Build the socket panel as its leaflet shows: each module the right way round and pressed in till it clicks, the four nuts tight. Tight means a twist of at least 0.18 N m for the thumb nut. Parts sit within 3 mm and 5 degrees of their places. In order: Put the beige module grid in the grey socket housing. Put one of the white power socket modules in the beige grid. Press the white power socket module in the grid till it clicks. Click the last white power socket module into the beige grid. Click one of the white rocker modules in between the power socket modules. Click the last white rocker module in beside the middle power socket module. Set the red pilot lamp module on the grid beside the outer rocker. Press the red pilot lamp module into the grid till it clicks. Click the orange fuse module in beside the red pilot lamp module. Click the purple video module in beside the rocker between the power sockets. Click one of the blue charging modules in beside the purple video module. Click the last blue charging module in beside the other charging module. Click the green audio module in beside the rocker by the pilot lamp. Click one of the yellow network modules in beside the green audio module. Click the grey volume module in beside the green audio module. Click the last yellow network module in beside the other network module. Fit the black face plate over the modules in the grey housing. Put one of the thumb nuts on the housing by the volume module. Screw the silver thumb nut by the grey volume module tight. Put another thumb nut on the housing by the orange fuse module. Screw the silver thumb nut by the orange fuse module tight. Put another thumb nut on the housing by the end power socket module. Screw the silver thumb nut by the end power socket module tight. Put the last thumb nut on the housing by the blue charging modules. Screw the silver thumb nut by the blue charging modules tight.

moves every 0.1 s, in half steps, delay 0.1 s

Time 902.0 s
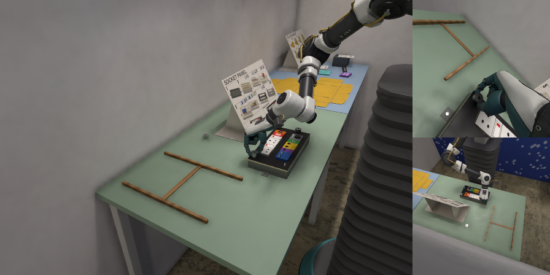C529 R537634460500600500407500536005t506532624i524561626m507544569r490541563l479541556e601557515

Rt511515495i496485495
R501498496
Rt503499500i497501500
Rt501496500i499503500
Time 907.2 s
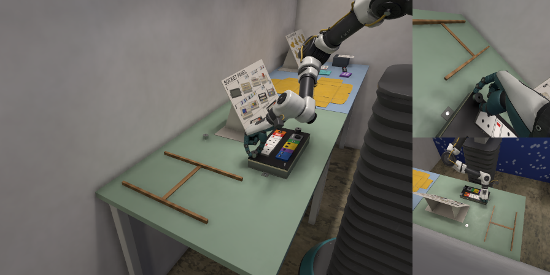C529 R537634460500600500407500536002t501535624i530559625m507544569r490541563l479541556e601558515

hold
Rt512508498i494489495
Rt512509498i493488495
Rt511509497
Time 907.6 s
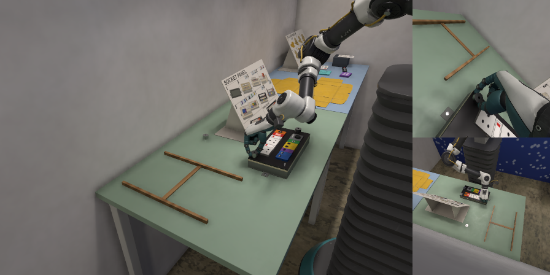C529 R537634460500600500407500536001t506535624i527558625m507544569r490541563l479541556e601558515

Rt511510496i494488495
Rt511512495i495488495
Ri495487495
Rt509514495
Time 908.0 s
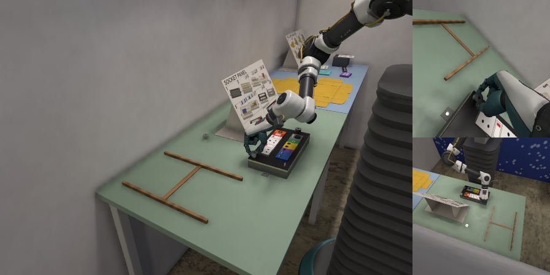C529 R537634460500600500407500536006t511532624i520561626m507544569r490541563l479541556e601558515

Rt502498500i497502500
Rt500496500i499504500
Rt499494500i500506500
Rt497496500i502504500
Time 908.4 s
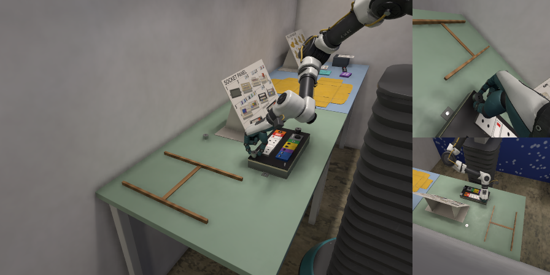C529 R537634460500600500407500536010t516529624i515563625m507544569r490541563l479541556e601558515

Rt492499500i508501500
Rt487503500i512497500
Rt486507500i513494500
Rt492508500i508493500
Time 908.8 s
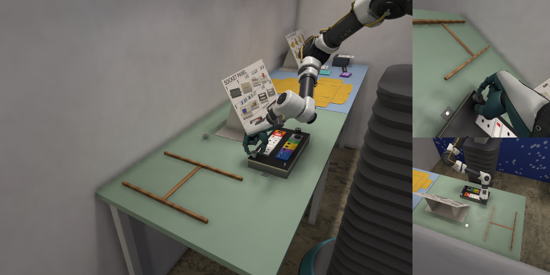C529 R537634460500600500407500536014t508526624i523566626m507544569r490541563l479541556e601558515

Rt501511499i500490498
Rt509514498i493486496
Rt512514498i492485495
Rt512508499i493488496
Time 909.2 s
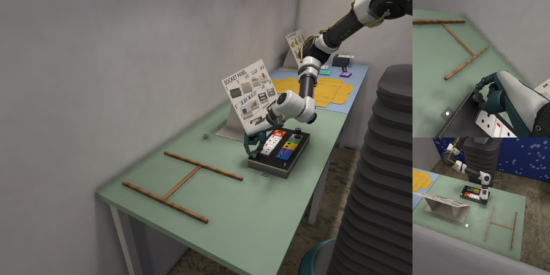C529 R537634460500600500407500536001t502536624i529559625m507544569r490541563l479541556e601558515

Rt512508499
Rt513509498i494488495
Rt513510497i494488495
Rt513511496i494487494
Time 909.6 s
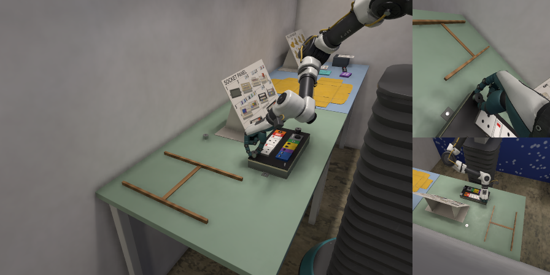C529 R537634460500600500407500536003t505534625i526560626m507544569r490541563l479541556e601558515

Rt513512495i494486494
Rt513514495i495486494
hold
Ri498485495
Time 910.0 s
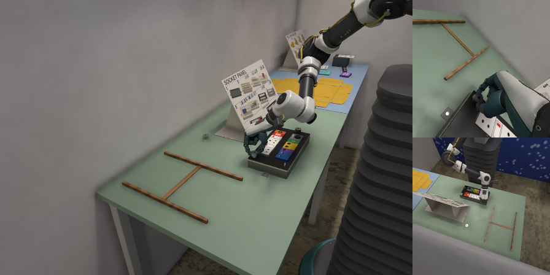C529 R537634460500600500407500536008t510530624i520562626m507544569r490541563l479541556e601558515

R501498496t505498500i497502500
Rt504495500i498505500
Rt503495500i500505500
Rt496498500i505502500
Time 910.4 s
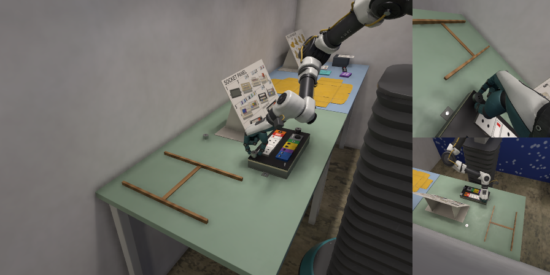C529 R537634460500600500407500536012t514527624i516565626m507544569r490541563l479541556e601558515

Rt489502500i510498500
Rt486506500i513494500
Rt489508500i510493500
Rt497509500i503491499
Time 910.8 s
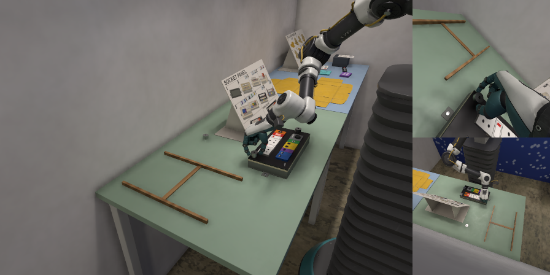C529 R537634460500600500407500536012t505527624i525565626m507544569r490541563l479541556e601558515

Rt506512499i496488497
Rt512514498i493485495
Rt513508499i493488496
hold
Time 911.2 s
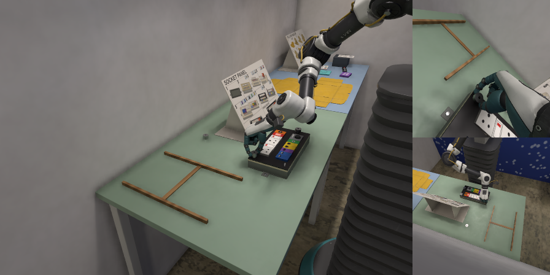C529 R537634460500600500407500536001t502536624i529558625m507544569r490541563l479541556e601558515

Rt512508498
Rt513509497i494488495
Ri493488495
Rt514511496i493487494
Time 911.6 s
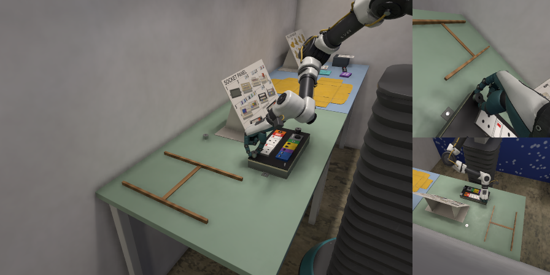C529 R537634460500600500407500536002t504535624i526559626m507544569r490541563l479541556e601558515

Rt514512496i494487494
Rt515513496
Ri497486495
Rt510513496i499486495
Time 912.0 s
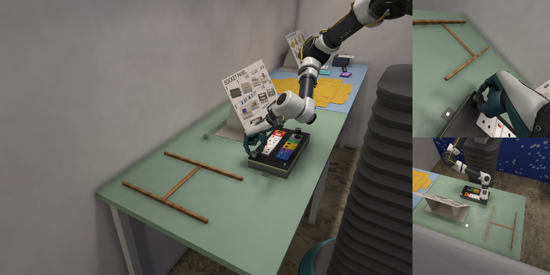C529 R536635460499600500407500536007t506531623i519562625m507544569r490541563l479541556e601558515

Rt509505499i499494498
Rt508496500i498503500
Rt508494501i498505500
Ri499504500
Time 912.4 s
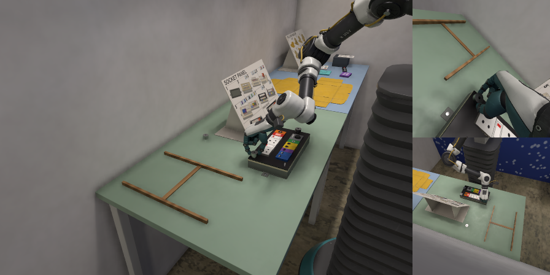C529 R537635460500600500407500536010t510529624i516564625m507544569r490541563l479541556e601558515

hold
hold
hold
Rm500500501l500500501
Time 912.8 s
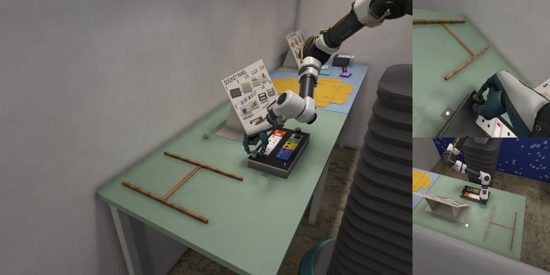C529 R537634460500600500407500536017t515525624i515568626m507544569r490541563l479541556e601558515

Rm499499503r500500502l500499503
Rt500501500i500501500m499499504r500500503l500498504
Rt500505500i500495500m499499504
hold
Rt500505500i500494500
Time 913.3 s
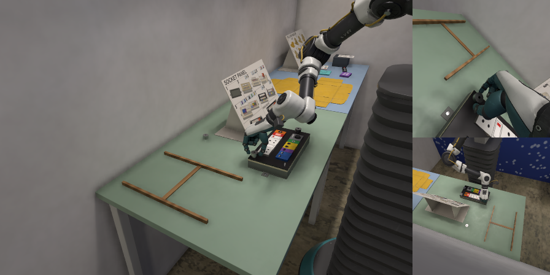C529 R537634460500600500407500536015t515526624i515568626m506543573r490541565l479539559e601558515

Rt500503499i500496499
Rt501511497i502489497m500501498r500500498l500500498
Rt502517495i503483494m500500497r500500497
Rt502518495i503483494m500500497l501500497
Rt502518495i503482494m500500497r500500497
Rt502519494m500500497r500500497l501501497
Ri503481494m500500497
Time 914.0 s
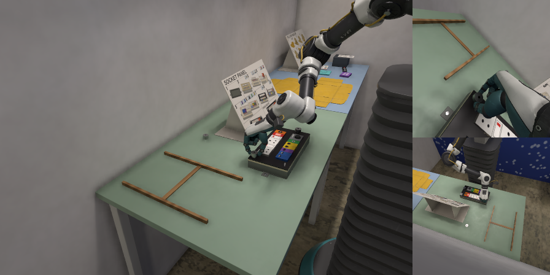C529 R537634460500600500407500536009t515529624i516563625m506543571r490541562l480539557e601558515

Rt502522493i503478492m500500497r500500497l500500498
R499496496500498500500t502524491i503475490m500500497l500500498
Rt503527489i504473488m500500497r500501497l500500498
Rt504529489i506472488m500500497l500501498
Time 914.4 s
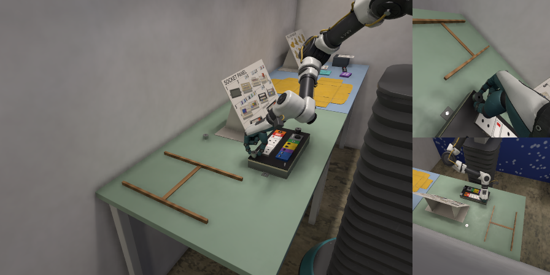C529 R537634460500600500407500536008t515530624i515563625m506544567r490541559l479539554e601558515

R501496496500502500500r500501498
R501496496500508500500m500501498r500501498
R501498496500514500500i505473488l500501499
R501498496500516500500
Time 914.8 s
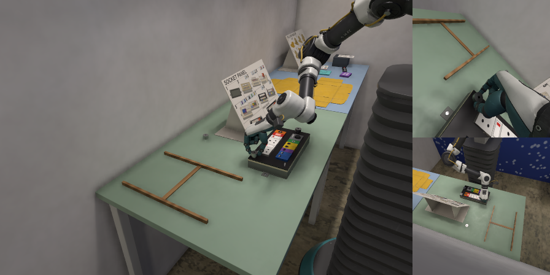C529 R537634460500600500407500538008t515530624i515562625m506544564r490542557l479540552e601558515

R501496496500516500500
R501496494500516500500
R501498494500516500500
R501498494500516500500
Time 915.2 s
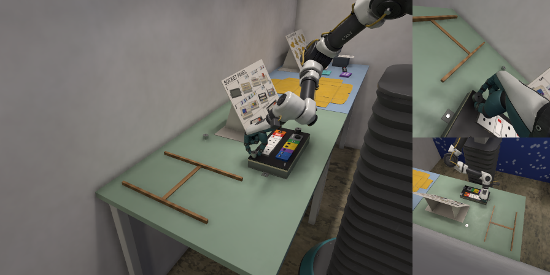C529 R537634460500600500412500547008t514530624i517563625m506545563r490542556l479541551e603562512

R501496496500514500500
R501496496500516500500
R501496496502516500500t508528489r500501500l500501500
R501496496502516500500
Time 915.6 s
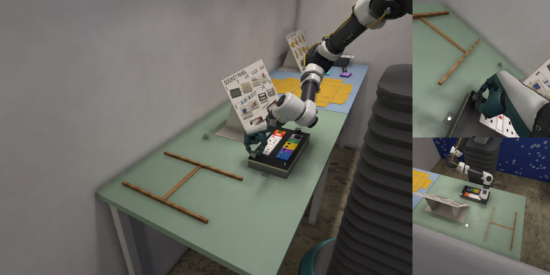C529 R537634460500600500417500556008t512531624i517563625m506545563r490542556l479541551e604565510

R501496496500516500500
R501496496500516500500t511528489
R501496494500516500500
R501496494500516500500
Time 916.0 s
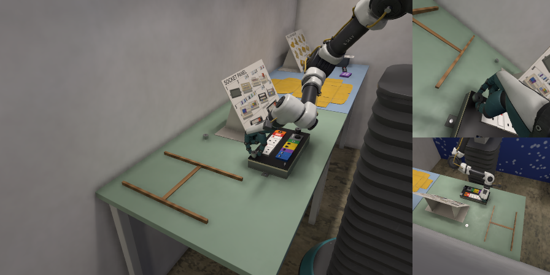C529 R537634460499600500424500565008t511531624i518562625m506545563r490543556l479542551e604568507

R501496494500514500500
R499496494500510498500t513528489
R499496494500508498500
R499496494500506500500
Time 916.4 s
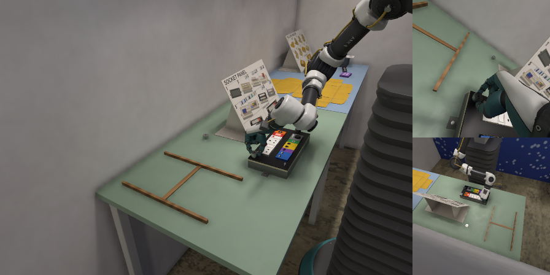C529 R537634460500600500429500571007t511531624i518562625m506545563r490543556l479542551e604571504

R501496494500506500500t515528488
R499496494500506500500
R499496494500506500500
R499496494500506502500
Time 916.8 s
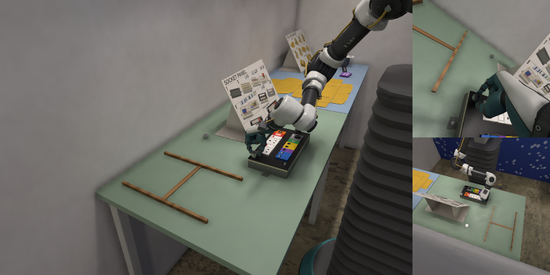C529 R537634460500600501432500573007t511532624i518562625m506545563r490543556l479542551e604571503

R499496494498506500500t516528488
R499496494498506500500
R497496493500506500500
R497496493500506500500
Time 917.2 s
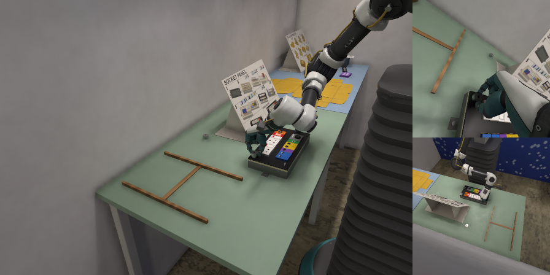C529 R537634460500600500435500576007t512532624i518563625m506545563r490543556l479542551e604572503

R497496493500506500500t517528488
R497496493500506500500
R497496493500506502500
R497496493500506502500
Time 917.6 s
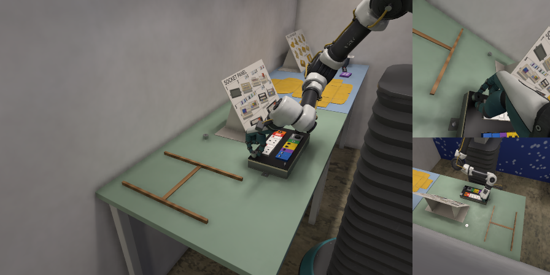C529 R538634460500600501437500578007t512531624i518563625m506545563r490543556l479542551e604573502

R497496493498506500500
R497496493498506500500
R495496493500506500500
R497496493500508502500
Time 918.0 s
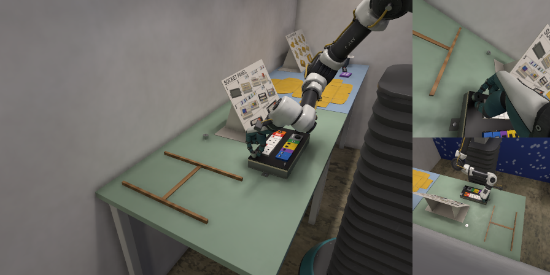C529 R538634460500600500440500580007t513531624i518563625m506545563r490543556l479542551e604573501

hold
R497496493500506500500
R495496495500506500500
R497496493500508500500
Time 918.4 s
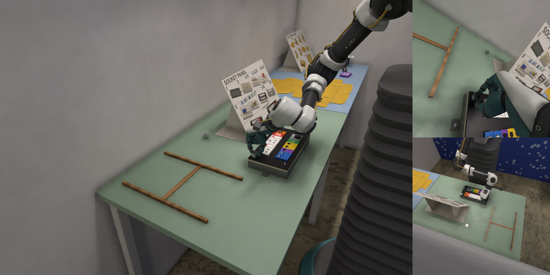C529 R538634460500600500442500582007t513531624i518563625m506545563r490543556l479542551e604574500

R497496493500508500500
R497496493500512500500
R497496495500514502500
R497496495500516502500
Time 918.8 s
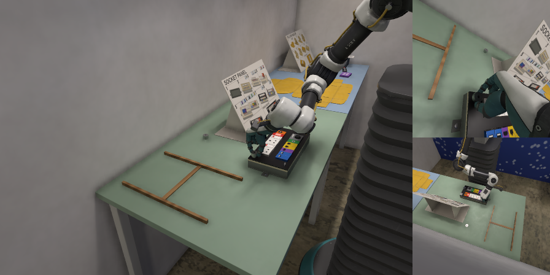C529 R538634460500600501447500585008t514531624i518563625m506545563r490543556l479542551e603575499

R499498496500518500500
R497498495500518500500
R499498496500514500500
R500498498500500500500
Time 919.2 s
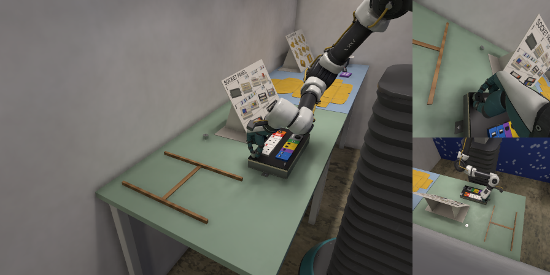C529 R537634460500600500456499590008t517530624i518563625m506545563r490543556l479542551e602576496

R500498498
hold
hold
hold
R498498498500504500500
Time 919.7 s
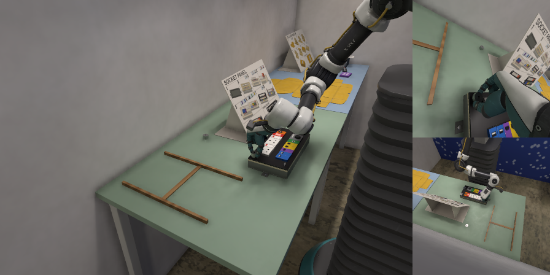C529 R537634460500600500455500589008t517530624i518563625m506545563r490543556l479542551e602576497

R498498498500506500500
R499496496500510500500
R501498496502510500500
R499498496500510500500
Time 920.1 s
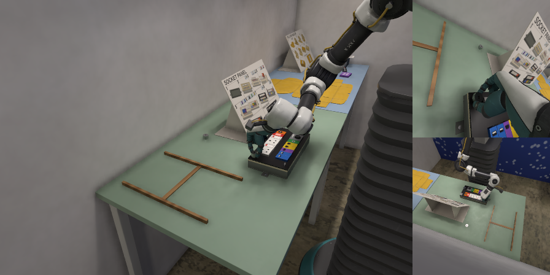C529 R537634460500600500458500591008t517530624i518563625m506545563r490543556l479542551e602576496

R498498498500508500500
R498498498500508500500
hold
R499498496500506500500
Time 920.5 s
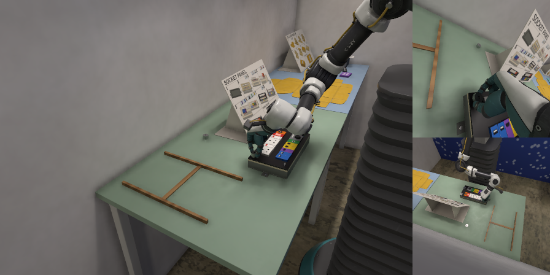C529 R537634460500600500462500593009t517530624i518563625m506545563r490543556l479542551e601576495

hold
R498498498500504500500
R498498498500504500500
hold
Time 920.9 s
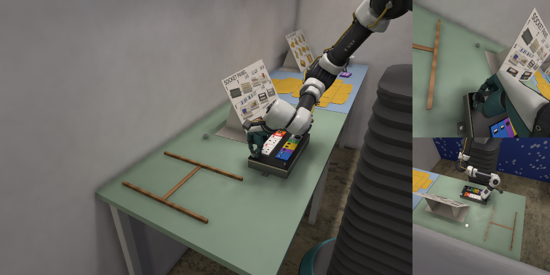C529 R537634460500600500464500593009t517530624i518563625m506545563r490543556l479542551e601576495

R498498498502506500500
hold
R501498496500506500500
hold
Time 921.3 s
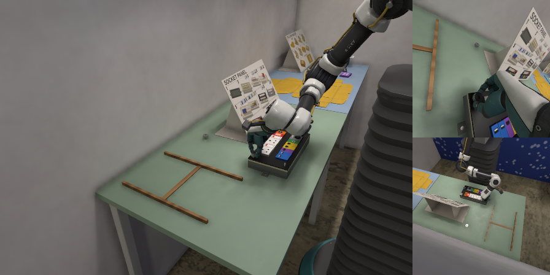C529 R537634460500600501465499594009t517530624i518563625m506545563r490543556l479542551e601577494

R500498498500504500500
R500498498500504500500
hold
R498498498500506500500
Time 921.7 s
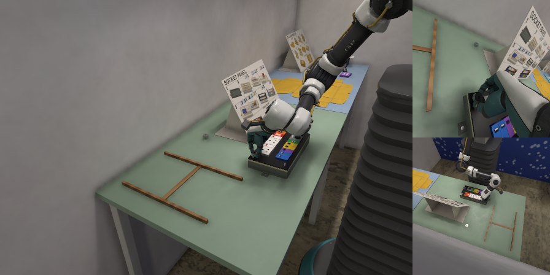C529 R537634460500600500467500594009t517530624i518563625m506545563r490543556l479542551e601577494

hold
hold
R501498496502504500500
R500498498500500500500
